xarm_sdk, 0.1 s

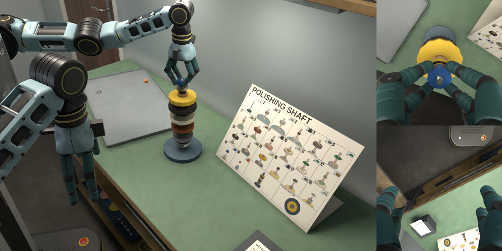R 339 -333 352, 0 0 -100, 0 100 0, 112, tips 19 -66 131, 19 66 131, -19 66 131, -19 -66 131. L 617 84 310, 0 0 -100, 81 -59 0, 16, tips 18 17 130, 19 -16 130, -19 -16 131, -19 16 131. Base. Camera 453 -816 812, 16 78 -60, 98 -20 0
right.set_servo_cartesian([338.8, -333.1, 352.3, 179.9, -0.1, 180.0])
right.set_gripper_position(850)
right.move_thumb(18.6, -65.9, 131.2)
right.move_index(18.6, 65.7, 131.2)
right.move_middle(-18.6, 65.7, 131.2)
right.move_ring(-18.6, -65.7, 131.2)
left.set_servo_cartesian([617.3, 84.2, 310.5, -179.8, -0.1, 54.0])
left.set_gripper_position(124)
left.move_thumb(18.4, 16.7, 130.2)
left.move_index(18.6, -15.8, 130.4)
left.move_middle(-18.6, -16.1, 130.8)
left.move_ring(-18.6, 15.7, 130.5)
base.move(0.0, 0.0, 0.0)

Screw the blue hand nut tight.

right.set_servo_cartesian([339.0, -332.7, 352.3, 180.0, -0.1, 180.0])
left.set_servo_cartesian([617.3, 84.2, 310.5, -179.8, -0.1, 47.2])
left.set_gripper_position(0)
left.move_thumb(18.5, -8.8, 116.2)
left.move_index(18.6, 19.9, 106.7)
left.move_middle(-18.6, 21.9, 105.2)
left.move_ring(-18.6, -21.3, 105.9)
base.move(-0.1, 0.1, 0.0)
